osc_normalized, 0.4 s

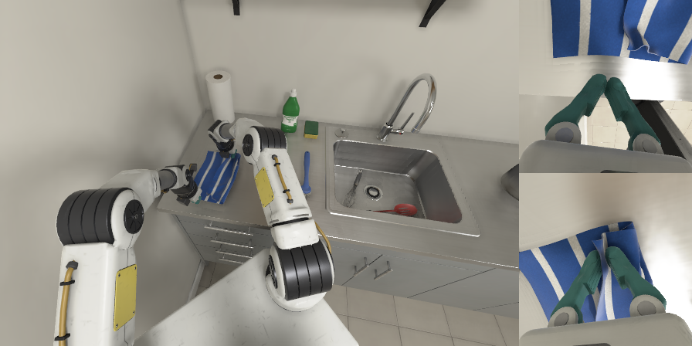R 621 -321 939, 18 -24 -95, -72 -70 4, 2. L 490 -97 954, 14 -14 -98, -83 -55 -4, 0. Camera 6 -45 1658, 50 -35 -79, -57 -82 0

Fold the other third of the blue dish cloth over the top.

[0.000, 0.000, 0.000, 0.000, 0.000, 0.000, 1.00, 0.002, -0.003, 0.000, 0.000, 0.000, 0.000, 1.00]
